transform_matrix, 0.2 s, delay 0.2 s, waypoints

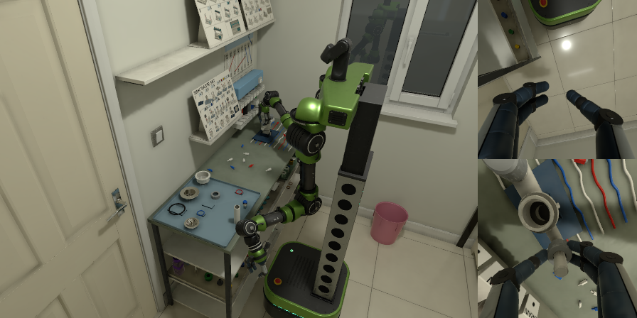R 589 -592 928, 0 0 -100, -91 42 0, 26, tips 0 -20 144, 12 23 146, -12 23 146. L 160 477 765, 0 0 -100, -94 35 0, 26, tips 0 22 146, 12 -21 146, -12 -21 146. Base. Camera -169 1314 1980, 37 -74 -56, -89 -45 0
right matrix: -0.418 -0.908 0.000 0.589 -0.908 0.418 0.003 -0.592 -0.003 0.001 -1.000 0.928; gripper: 0.026; thumb: 0.000 -0.020 0.144; index: 0.012 0.023 0.146; middle: -0.012 0.023 0.146
left matrix: -0.349 -0.937 -0.003 0.160 -0.937 0.349 0.004 0.477 -0.002 0.005 -1.000 0.765; gripper: 0.026; thumb: 0.000 0.022 0.146; index: 0.012 -0.021 0.146; middle: -0.012 -0.021 0.146
base: 0.000 0.000 0.000

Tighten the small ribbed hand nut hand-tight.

right matrix: -0.376 -0.926 -0.002 0.589 -0.926 0.376 0.003 -0.591 -0.002 0.002 -1.000 0.928; gripper: 0.014; thumb: 0.000 -0.022 0.144; index: 0.012 0.024 0.146; middle: -0.012 0.024 0.146
left matrix: -0.349 -0.937 -0.003 0.160 -0.937 0.349 0.002 0.478 -0.001 0.004 -1.000 0.764
